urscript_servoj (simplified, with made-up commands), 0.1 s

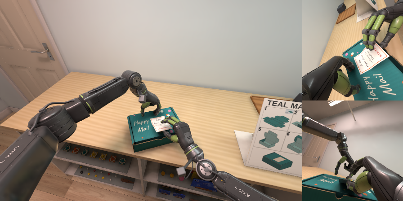R joints 13 41 -51 113 -81 -26 135, 476 -62 969, 66 61 -43, 55 -1 83, 26, tips 16 26 124, 24 67 126, 7 67 126, -10 40 66, -21 39 60. L joints 74 13 -73 62 82 -69 -26, 575 8 949, -6 16 -99, -34 93 17, 51, tips 15 -14 124, 23 -79 125, 6 -79 125, -10 -40 66, -22 -39 60. Torso joints 472. Base. Head 0 41. Camera 108 -1 1448, 75 0 -66, 0 -100 0
right: servoj([0.2232, 0.7148, -0.8848, 1.9731, -1.4146, -0.4561, 2.3609])
right: rq_move(186)
right: set_thumb([0.016, 0.026, 0.124])
right: set_index([0.024, 0.067, 0.126])
right: set_middle([0.007, 0.067, 0.126])
right: set_ring([-0.010, 0.040, 0.066])
right: set_little([-0.021, 0.039, 0.060])
left: servoj([1.2894, 0.2325, -1.2720, 1.0757, 1.4238, -1.2056, -0.4625])
left: rq_move(121)
left: set_thumb([0.015, -0.014, 0.124])
left: set_index([0.023, -0.079, 0.125])
left: set_middle([0.006, -0.079, 0.125])
left: set_ring([-0.010, -0.040, 0.066])
left: set_little([-0.022, -0.039, 0.060])
set_torso([0.472])
set_base([0.000, 0.000, 0.0000])
set_head([-0.0005, 0.7199])

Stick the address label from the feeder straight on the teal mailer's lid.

right: servoj([0.2233, 0.7153, -0.8846, 1.9730, -1.4154, -0.4560, 2.3619])
right: set_thumb([0.014, 0.026, 0.124])
right: set_middle([0.007, 0.067, 0.125])
left: servoj([1.3022, 0.2351, -1.2662, 1.0828, 1.4282, -1.2201, -0.4555])
left: rq_move(120)
left: set_index([0.023, -0.080, 0.125])
left: set_little([-0.022, -0.039, 0.059])
set_head([0.0016, 0.7202])
